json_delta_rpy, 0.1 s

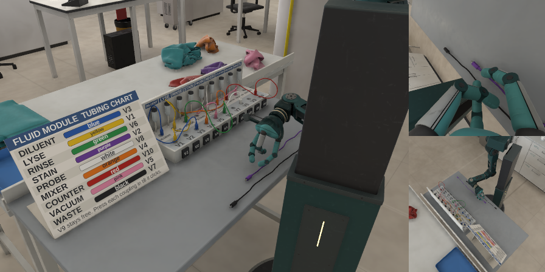R 10 253 936, -60 18 -78, 76 -18 -62, 27, tips 0 30 107, 16 9 153, -15 9 152. Base. Camera -898 16 1625, 76 36 -54, 43 -90 0

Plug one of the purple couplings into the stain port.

{"arm": {"position": {"x": -1.5, "y": 0.1, "z": -5.5}, "rotation": {"roll": -0.5, "pitch": 0.4, "yaw": -0.2}, "grip": 0.19}}
